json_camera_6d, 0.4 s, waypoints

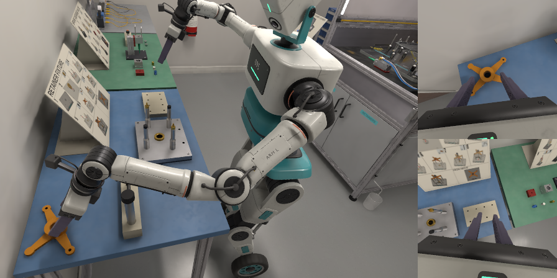R -209 -362 1125, -49 64 59, 11 -63 77, 32. L -401 213 680, -62 62 48, -9 -66 74, 76. Base. Camera 709, 11 -76 -64
{"right": {"position": [-0.209, -0.362, 1.125], "rotation": [-0.865, -0.441, -0.239, 0.108, -0.630, 0.769], "gripper": 0.032}, "left": {"position": [-0.401, 0.213, 0.680], "rotation": [-0.780, -0.420, -0.463, -0.086, -0.662, 0.744], "gripper": 0.076}, "base": [0.000, 0.000, 0.000]}

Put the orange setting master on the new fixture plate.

{"right": {"position": [-0.209, -0.362, 1.125], "rotation": [-0.864, -0.442, -0.240, 0.110, -0.632, 0.767], "gripper": 0.032}, "left": {"position": [-0.430, 0.243, 0.702], "rotation": [-0.798, -0.386, -0.464, -0.122, -0.650, 0.750], "gripper": 0.076}, "base": [0.000, 0.000, 0.000]}
